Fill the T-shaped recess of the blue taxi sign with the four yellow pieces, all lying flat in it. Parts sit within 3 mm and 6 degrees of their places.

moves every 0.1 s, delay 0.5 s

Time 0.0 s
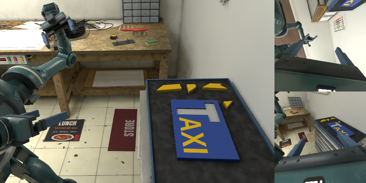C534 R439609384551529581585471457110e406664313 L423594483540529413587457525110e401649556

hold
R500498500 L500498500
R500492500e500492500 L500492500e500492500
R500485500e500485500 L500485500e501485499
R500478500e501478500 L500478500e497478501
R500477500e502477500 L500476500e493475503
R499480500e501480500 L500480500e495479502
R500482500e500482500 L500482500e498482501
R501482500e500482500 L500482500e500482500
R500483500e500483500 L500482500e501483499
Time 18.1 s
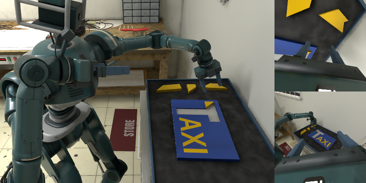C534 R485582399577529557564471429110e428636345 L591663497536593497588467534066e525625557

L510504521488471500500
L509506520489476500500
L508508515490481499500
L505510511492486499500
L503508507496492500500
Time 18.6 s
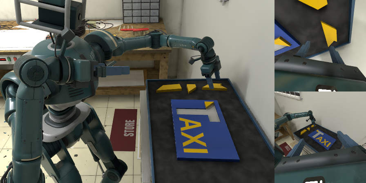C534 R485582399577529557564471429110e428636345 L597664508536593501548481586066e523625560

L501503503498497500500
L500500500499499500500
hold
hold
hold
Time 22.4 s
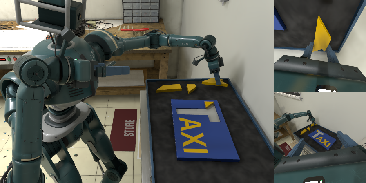C534 R485582399577529557564471429110e428636345 L603665514535593491527499596043e522626561

L487500472499537501500e511501482
L489500473499536500500
L489500472499536501500
L488500473499536501500
L486501471499536501500
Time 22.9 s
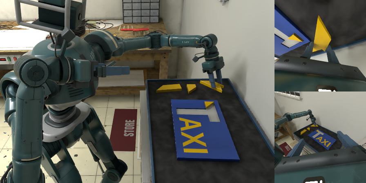C534 R485582399577529557564471429110e428636345 L595662496520592467584501555043e525626557

L485501471499536501500
L485502470499534501500
L486503471500532501500
L486504472500528501500
L487505475500522500500
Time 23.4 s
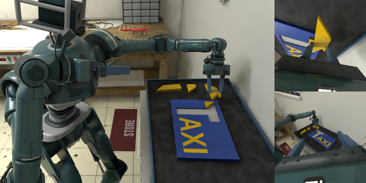C534 R485582399577529557564471429110e428636345 L589662483496592460600503496043e531628546

L490507480500516500500
L494508487500511500500
L497506493500506500500
hold
hold
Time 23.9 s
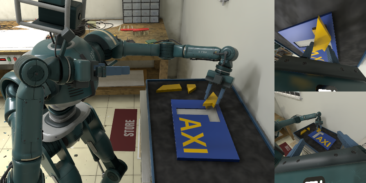C534 R485582399577529557564471429110e428636345 L581664467471591470579505439043e537627526

hold
hold
L501502500
L501505500500500501500
L500506501
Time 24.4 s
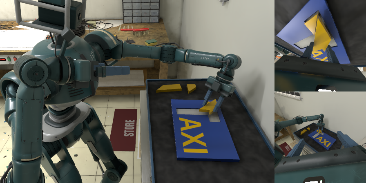C534 R485582399577529557564471429110e428636345 L577667461466591475567505426043e537627518

L498505502
L498504502
L500504501
L501503501500500499500
L502502501500501498500
L501502501500500496500
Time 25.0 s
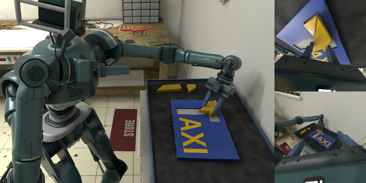C534 R485582399577529557564471429110e428636345 L578669461465591475567505426043e537628518

L500503501499500494500
L500504500499500494500
L500504500
L500502499500500499500
hold
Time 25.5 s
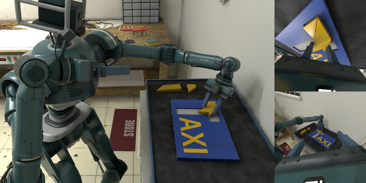C534 R485582399577529557564471429110e428636345 L578670461467591475567504426043e537629520

hold
hold
L500501500500501500523
hold
hold
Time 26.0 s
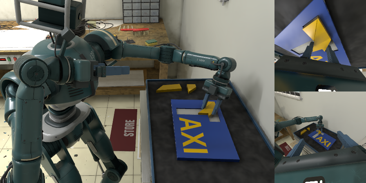C534 R485582399577529557564471429110e428636345 L577672462474593475567499426043e536630523

hold
hold
hold
L500495500
L500487500500500499500
L497481505501501495500
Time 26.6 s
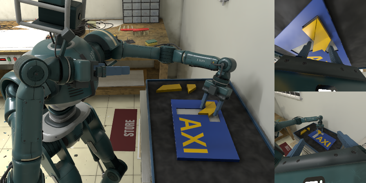C534 R485582399577529557564471429110e428636345 L577672461473593475566499425066e536630523

L492480514502503490500
L487485522503505484500
L482493528505506479500
L479498530506507475500
L477499531507508473500
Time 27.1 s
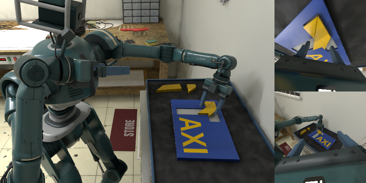C534 R485582398577529557564471429110e428636345 L577668462476594476566497425066e536628525

L476500534507510476500
L475499539508513482500
L474500542508514492500
L473501543507515506500
L473501542507515515500
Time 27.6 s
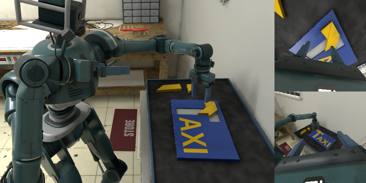C534 R485582399577529557564471429110e428636345 L569663475509598484554482418066e531627545

L473502540506515518500
L475504536505512516500
L478505533504509511500
L483508525503507506500
L488511517502505503500
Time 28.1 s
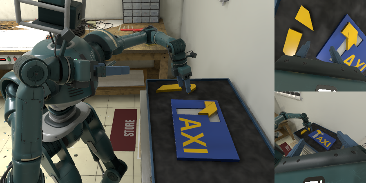C534 R485582399577529557564471429110e428636345 L554664500519598493527488405066e515621571

L493511509
L497506504501501500500
hold
hold
hold
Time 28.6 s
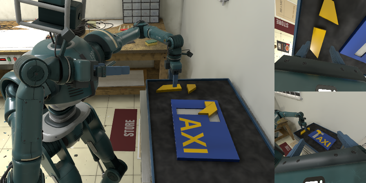C534 R485582399577529557564471429110e428636345 L544667514501600498513498401066e506618578

hold
L500505500
L499510500
L499512500
L499511500
L499510499
L500508500
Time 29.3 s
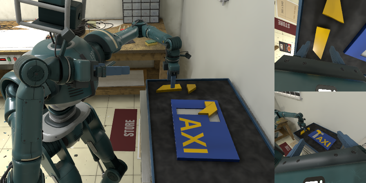C534 R485582399577529557564471429110e428636345 L543669516501600499511499401066e503617580

L500505500
L500502500500499500500
hold
hold
L500499500500500500471
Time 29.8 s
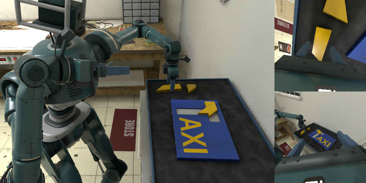C534 R485582399577529557564471429110e428636345 L542675516501600499511499401066e503617580

hold
hold
hold
hold
hold
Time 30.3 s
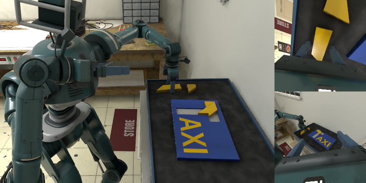C534 R485582399577529557564471429110e428636345 L542676516501600499512499401066e503617580

hold
L500500500500500500490
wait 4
L500492500
L500482500500497500500
L501476498500489499500
L501474495500481497500
L503473490499474494500
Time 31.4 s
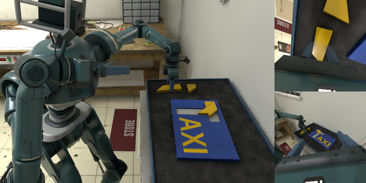C534 R485582399577529557564471429110e428636345 L542676516501600499512499401044e503617580

L504475486498469492500
L505481483497467492500
L506486480495467491500
L506492479492467491500
L505495479491467491500
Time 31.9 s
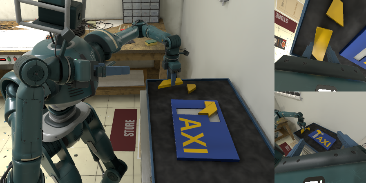C534 R485582399577529557564471429110e428636345 L543663514506600499537497407044e505617579

L506498479489466493500e511501491
L506499478488467495500
L506499479487467497500
L506500479487467499500
L506500479488467502500
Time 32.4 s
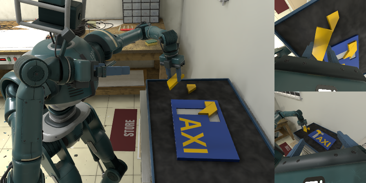C534 R485582399577529557564471429110e428636345 L546657503523597498582479447044e511619574

L507500478489467504500
L507500478491467506500
L506501478493466508500
L506502477495466509500e520503470
L506503477497467510500
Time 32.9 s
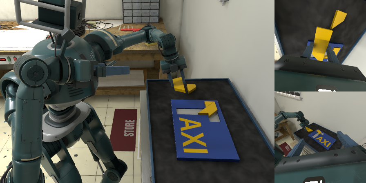C534 R485582399577529557564471429110e428636345 L549656491530595493595471511044e518622567

L506503477499467510500
L506505477501467509500e516495467
L507506477502468508500e514486468
L507507478503470507500e511486472
L506511481503474505500e508491476
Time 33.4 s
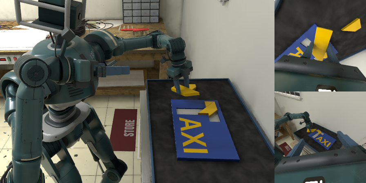C534 R485582399577529557564471429110e428636345 L552657479518598498572488568044e528625552

L504514485503478502500e506497479
L502515491502483501500
L501513495501488500500
L501508499500494500500
L500503500
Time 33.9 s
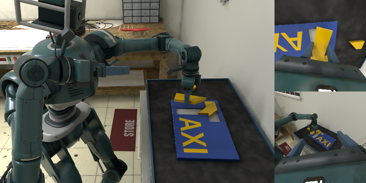C534 R485582399577529557564471429110e428636345 L556661467502600508525492596044e535620535

L500501500500500500500
hold
hold
hold
L500505501
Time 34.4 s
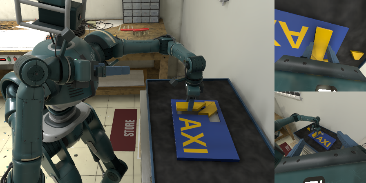C534 R485582399577529557564471429110e428636345 L556667464499600510506490599044e536622532

L501510501
L502509500500499500500
L503506499
L502505499
L501504499
L500502499
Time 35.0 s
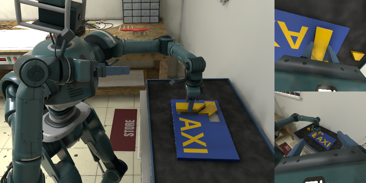C534 R485582399577529557564471429110e428636345 L556669465499599510506490599044e536622532

L500501499498500500500
L500501499496500500500
L500502500494500500500
L499503500495500500500
L499503500497500501500
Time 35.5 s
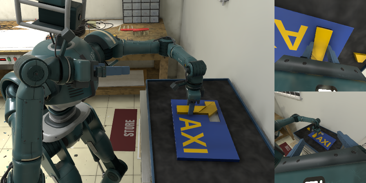C534 R485582399577529557564471429110e428636345 L558672464499599510505490599044e536624531

L499503500
L500503500499500500500
hold
hold
L500503500500500500523
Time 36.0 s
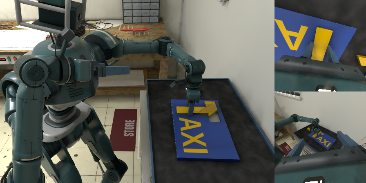C534 R485582399577529557564471429110e428636345 L557673464499600502506498600044e535625535

hold
hold
L500501501
hold
hold
L500499501
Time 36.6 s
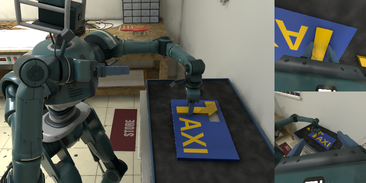C534 R485582399577529557564471429110e428636345 L557673464499600501506499600050e535625536

L500493501501501500500
L500484502501503500500
L502477507501509498500
L504476515501515495500
L505483525500521491500
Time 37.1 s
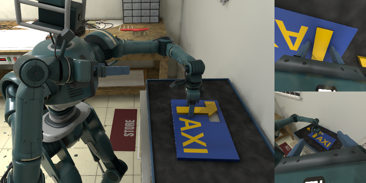C534 R485582399577529557564471429110e428636345 L557673464499600501506499600066e535625536

L507491533500525488500
L508498535500528487500
L508501533501529487500
L507501532504529490500
L508500532508530494500
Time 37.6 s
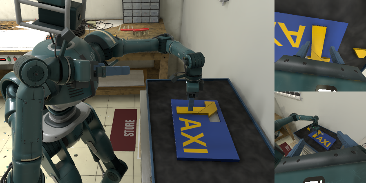C534 R485582398577529557564471429110e428636345 L558665468503600503518496598067e534622538

L508501531512529500500
L507501531516528505500
L507501530518526509500
L507501529519523513500e506494493
L507502527519521514500
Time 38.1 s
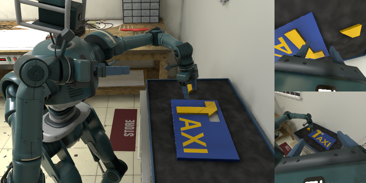C534 R485582399577529557564471429110e428636345 L562663487526596498567484573067e523620561

L507503526517519514500
L506505525514516512500
L506506523511513510500
L505508518508510507500
L503510513505507505500
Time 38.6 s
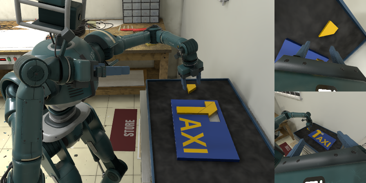C534 R485582399577529557564470429110e428636345 L567664504514598517595482526067e524618560

L501507507502504502500
L501502502
hold
L501499499500500500500
hold
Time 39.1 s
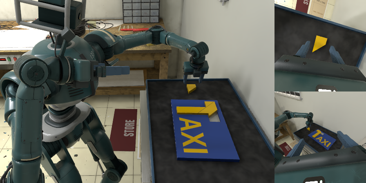C534 R485582399577529557564471429110e428636345 L569666515503594534600496500067e525619558

L500500500
hold
hold
L500494500499501499500
L500490501497501497500
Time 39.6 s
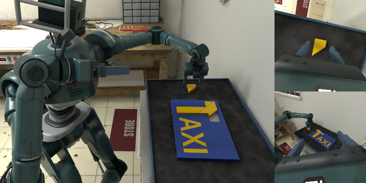C534 R485582399577529557564471429110e428636345 L570668517503593536600499496067e525619558

L500492503
L500498504500500500500
L501505503502501502500
L501510501503500502500
L500508500502500502500
hold
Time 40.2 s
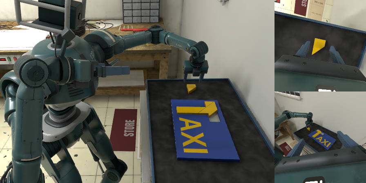C534 R485582399577529557564471429110e428636345 L570665517506594533600496496067e524618560

L500500501
hold
hold
hold
L500494500498500498500
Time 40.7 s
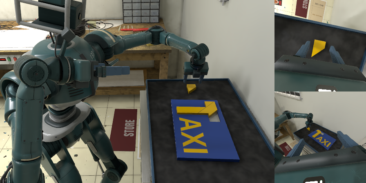C534 R485582399577529557564471429110e428636345 L570668518503593536600499495067e525619558

L500489499497500497500
L500492499
L500499500
L501506500502500502500
L500509500503500502500
L500507499
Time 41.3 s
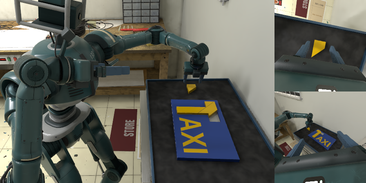C534 R485582399577529557564471429110e428636345 L570667518504594535600498495067e524619559

L500503500500500501500
hold
hold
hold
hold
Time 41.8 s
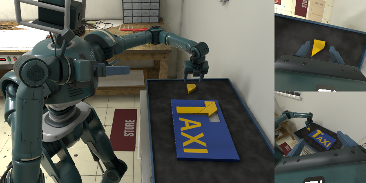C534 R485582399577529557564471429110e428636345 L570667518504593536600498495067e525619559

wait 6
L500506501
L499511503500499500500
L499513504
L500512504500499500500
L500510503
L499507502
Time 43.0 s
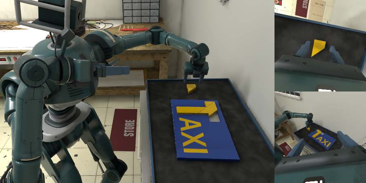C534 R485582399577529557564471429110e428636345 L570668518503593536600499495067e525619559

L499504501
hold
hold
hold
L500500500500499500471
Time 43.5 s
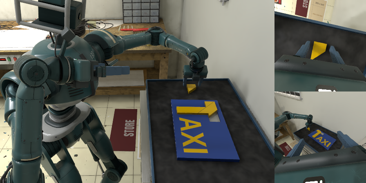C534 R485582399577529557564471429110e428636345 L570674520502593536600499497067e524621560

hold
hold
hold
hold
hold
hold
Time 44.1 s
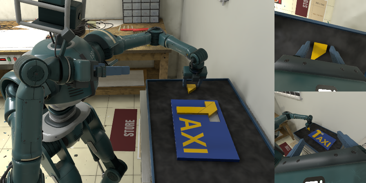C534 R485582399577529557564471429110e428636345 L570675520502593536600499497067e524621560

hold
hold
hold
hold
L500500500500500500490
hold
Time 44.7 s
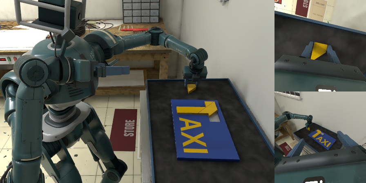C534 R485582399577529557564471429110e428636345 L570675520502593536600499497044e524621560

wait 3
L500491499
L500482498500497500500
L501476493500489500500
L503476487500480501500e512490483
Re500500500 L505482479500472501500e516484474
Re500500500 L505490472500468501500e516482469
L505495469500466501500e514483469
L505498469500465500500e511483471
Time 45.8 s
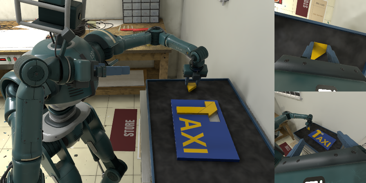C534 R485582399577529557564471429110e428636345 L570671520502593536600499499043e524620559

L505500471500464500500e509488473
L505500473499464500500e508496477
L505499473499464500500e505501482
L505500473498464500500e504502486
L505500474499464500500
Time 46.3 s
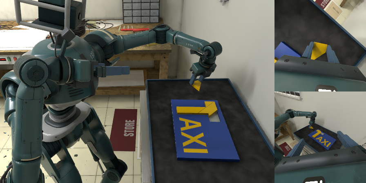C534 R485582399577529557564471429110e428636345 L572663506480593530584501554043e533611542

L505500475499464500500
L504500475499464500500
L504500475499464500500
L504499475498464500500
L504499474498464499500
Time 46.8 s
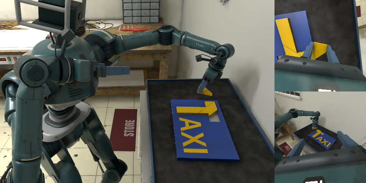C534 R485582399577529557564471429110e428636345 L575663491465593509531502595043e536610533

L504500474499464499500
L505500474499464499500
L505500473499464500500
L505500472499464500500
L505501471499465499500
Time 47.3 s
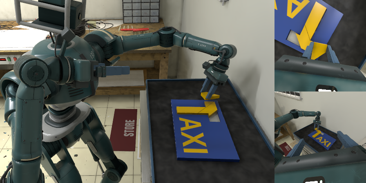C534 R485582399577529557564471429110e428636345 L577663478467593486471504596043e536611533

L505502471500467499500
L505504472500472499500
L505505475500477499500
L503507481500483499500
L502509487500488500500
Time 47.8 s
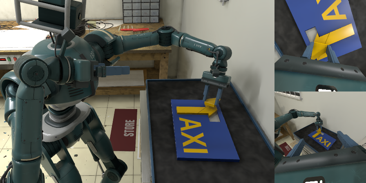C534 R485582399577529557564471429110e428636345 L580663462486593466414506551043e535611535

L501507493499494500500
hold
L500500501500499500500
hold
hold
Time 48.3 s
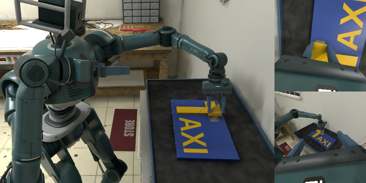C534 R485582399577529557564471429110e428636345 L583666449504593464401508510043e536610529

hold
L499504500
L498507500
L498507502
L499505503
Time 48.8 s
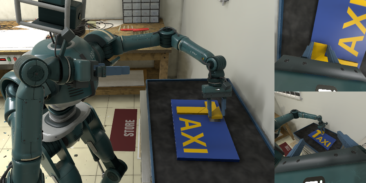C534 R485582399577529557564471429110e428636345 L583667448505593464400508505043e536611529

L499505502
L499505501
L499504500501500501500
L498502500501500503500
L499502500500500505500
L499502500500500506500
